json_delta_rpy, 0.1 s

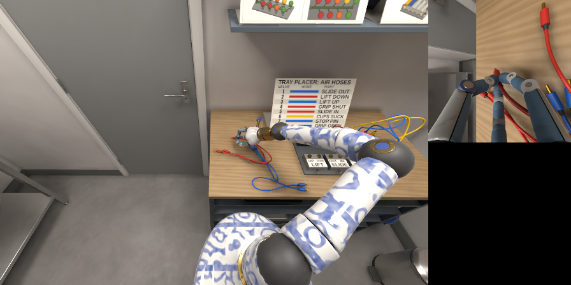R 613 22 58, 47 55 -70, -45 -53 -72, 4, tips 0 -10 147, 10 1 147, -9 3 147. Base. Head 0 50. Camera 17 152 735, 64 0 -77, 0 -100 0

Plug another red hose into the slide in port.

{"arm": {"position": {"x": -5.0, "y": -4.0, "z": 18.7}, "rotation": {"roll": -2.2, "pitch": 1.3, "yaw": 1.8}, "grip": 0.00}}
